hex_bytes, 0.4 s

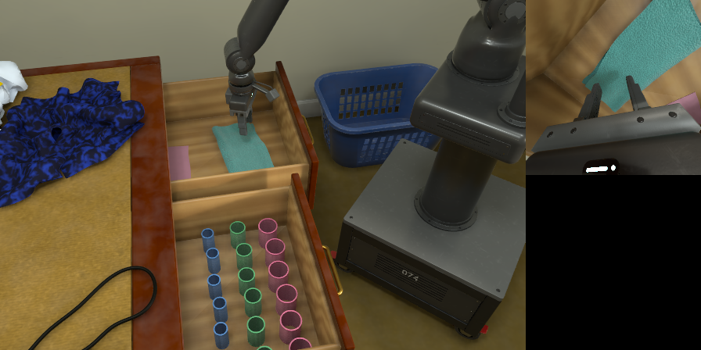R -46 908 1049, 5 100 0, -23 1 -97, 46. Camera 977, 0 73 69, 100 0 0

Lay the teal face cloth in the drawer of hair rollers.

8C9A417FC84187D5508B7
